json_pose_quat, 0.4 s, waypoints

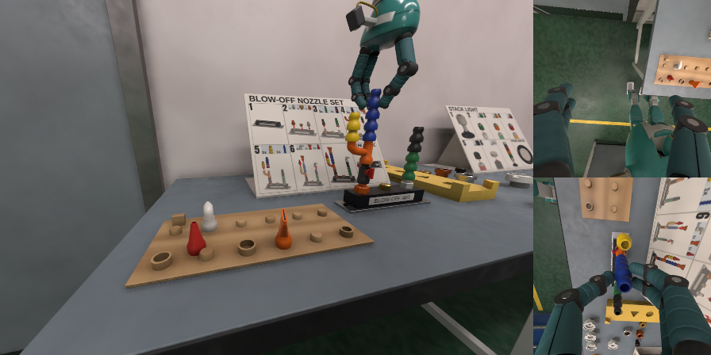R 483 -322 219, 5 -1 -100, 99 11 5, 19, tips 0 -18 145, 12 17 147, -12 17 147. L 464 245 338, 0 0 -100, 0 -100 0, 126, tips 0 75 145, 12 -74 147, -12 -74 147. Base. Head -16 15. Camera 189 -25 164, 93 -26 -26, -27 -96 0
{"right": {"position": [0.483, -0.322, 0.219], "rotation": [0.021, 0.668, 0.743, 0.012], "gripper": 0.019, "thumb": [0.000, -0.018, 0.145], "index": [0.012, 0.017, 0.147], "middle": [-0.012, 0.017, 0.147]}, "left": {"position": [0.464, 0.245, 0.338], "rotation": [0.000, -1.000, 0.000, 0.000], "gripper": 0.126, "thumb": [0.000, 0.075, 0.145], "index": [0.012, -0.074, 0.147], "middle": [-0.012, -0.074, 0.147]}, "base": [0.000, 0.000, 0.000], "head": [-0.273, 0.261]}

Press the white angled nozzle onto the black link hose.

{"right": {"position": [0.483, -0.310, 0.244], "rotation": [0.020, 0.651, 0.759, 0.012], "gripper": 0.039, "thumb": [0.000, -0.029, 0.145], "index": [0.012, 0.026, 0.147], "middle": [-0.012, 0.028, 0.147]}}
